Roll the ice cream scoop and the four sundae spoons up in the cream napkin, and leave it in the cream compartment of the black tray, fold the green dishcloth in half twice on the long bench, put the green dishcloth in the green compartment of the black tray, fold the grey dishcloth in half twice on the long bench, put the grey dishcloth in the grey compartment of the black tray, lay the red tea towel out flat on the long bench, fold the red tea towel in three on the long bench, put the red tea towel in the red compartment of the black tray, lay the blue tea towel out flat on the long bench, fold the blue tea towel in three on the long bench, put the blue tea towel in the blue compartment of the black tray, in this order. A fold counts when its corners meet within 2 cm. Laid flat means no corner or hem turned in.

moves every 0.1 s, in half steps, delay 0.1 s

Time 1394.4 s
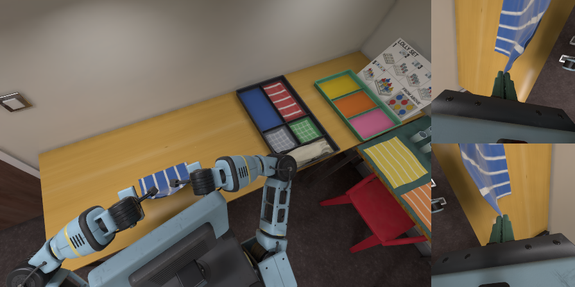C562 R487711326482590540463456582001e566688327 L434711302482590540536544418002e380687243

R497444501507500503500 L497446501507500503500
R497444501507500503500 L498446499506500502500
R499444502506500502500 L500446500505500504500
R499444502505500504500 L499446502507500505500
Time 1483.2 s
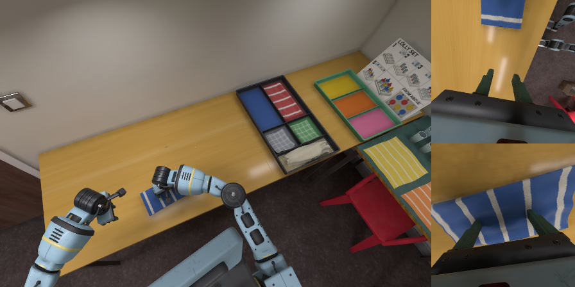C562 R453779328500600499413499450100e527718307 L405743293500600500541500409041e381696220

R501506498500522500500
R501506498500528500500
R503504499500530500500 L500500500
R503504499500530500500
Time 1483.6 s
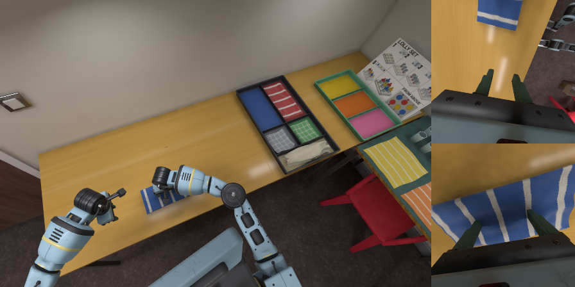C562 R453779328500600500407500463100e527718307 L405743293500600500541500409041e381696220

R501506498500530500500
R501506498500530500500
R501504498500530500500
R501504498499530502500
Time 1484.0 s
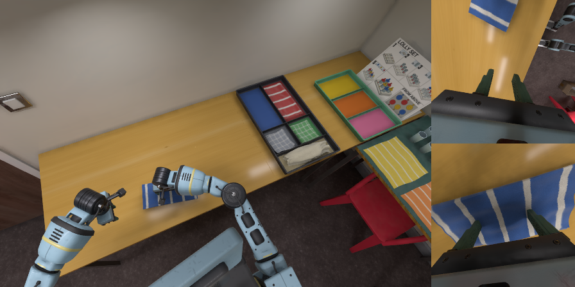C562 R453779327500600500401500485100e527718307 L405743293500600500541500409041e381696220

R501506498497530501500
R501506498498530499500
R501504498500530500500
R501504498500532500500
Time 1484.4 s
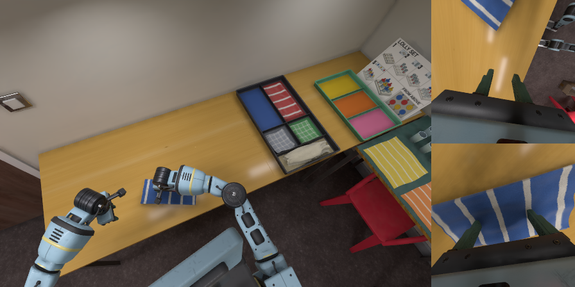C562 R453779327500600500400500507100e527718307 L405743293500600500541500409041e381696220

R503504499500532500500
R501506498499530502500
R501506498499530502500
R501504498500530500500
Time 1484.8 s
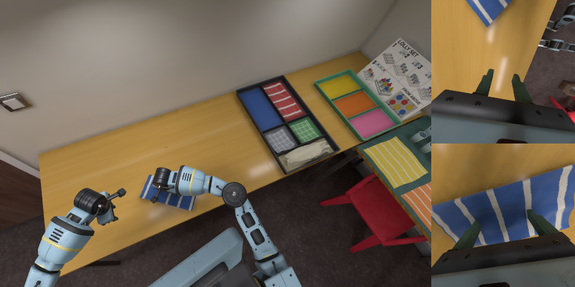C562 R453779327499600500404499529100e528717307 L405743293500600500541500409041e381696220

R501504498500530500500
R500504496499530502500
R501506498499532502500
R501506498500532500500
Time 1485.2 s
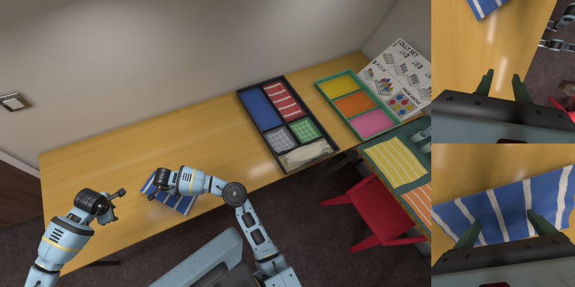C562 R453779326499600500413499549100e528717307 L405743293500600500541500409041e381696220

R501504498500530500500
R499504497499530502500
R501504498499530502500
R501506498500530500500
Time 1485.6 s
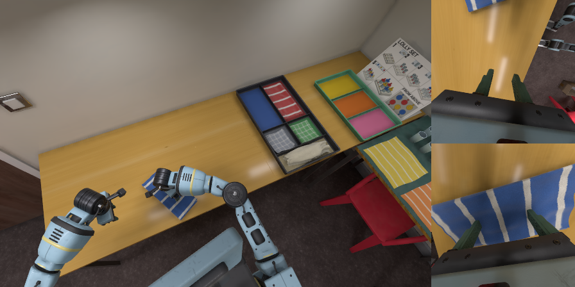C562 R454779326499600500426499568100e528717307 L405743293500600500541500409041e381696220

R501506498500530500500
R501504498500530500500
R500504500499520502500
hold
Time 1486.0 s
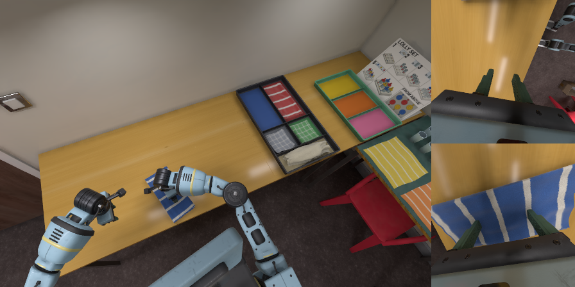C562 R454779326500600500443500582100e529717307 L405743293500600500541500409041e381696220

hold
hold
R501506498500506500500
R503506499501518498500
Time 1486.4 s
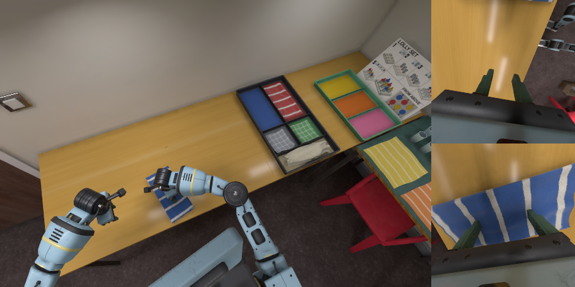C562 R454779326499600500445500584100e529717308 L405743293500600500541500409041e381696220

R503504499501526498500
R503504497500530500500
R503506499500532500500
R503506499500532500500
